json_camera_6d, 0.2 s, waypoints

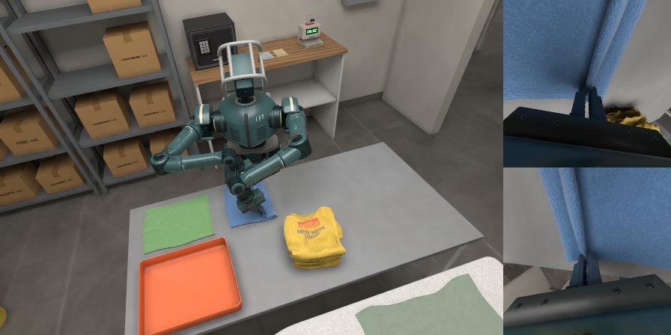R 2 66 1393, 49 54 68, -83 53 17, 4. L 46 197 1247, 52 61 60, 83 -53 -17, 8. Base. Camera 1818, -9 -73 -68
{"right": {"position": [0.002, 0.066, 1.393], "rotation": [0.271, 0.650, -0.710, -0.830, 0.531, 0.169], "gripper": 0.004}, "left": {"position": [0.046, 0.197, 1.247], "rotation": [-0.212, -0.587, 0.782, 0.829, -0.532, -0.175], "gripper": 0.008}, "base": [0.000, 0.000, 0.000]}

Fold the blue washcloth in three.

{"right": {"position": [0.001, 0.069, 1.396], "rotation": [0.270, 0.650, -0.711, -0.830, 0.531, 0.170], "gripper": 0.000}, "left": {"position": [0.047, 0.201, 1.251], "rotation": [-0.211, -0.585, 0.783, 0.830, -0.530, -0.172], "gripper": 0.006}, "base": [0.000, 0.000, 0.000]}
